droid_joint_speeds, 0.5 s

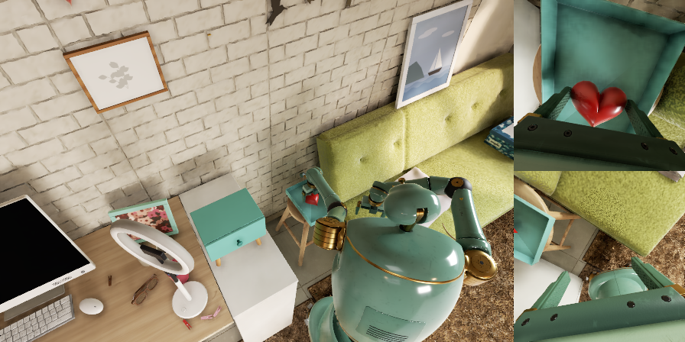R joints 122 0 -115 96 -105 76 -109, 491 46 288, -1 0 -100, 0 -100 0, 110. L joints 71 -11 56 55 106 100 159, 647 353 121, 0 -1 -100, 70 -71 0, 97. Torso joints 84. Camera -406 286 1600, 60 23 -76, 29 -95 -6

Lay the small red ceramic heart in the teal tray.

[0.00, 0.00, 0.00, 0.00, 0.00, 0.00, 0.00, 0.00, 0.00, 0.11, 0.04, -0.31, 0.11, -0.27, 0.22, 0.20, 0.000]
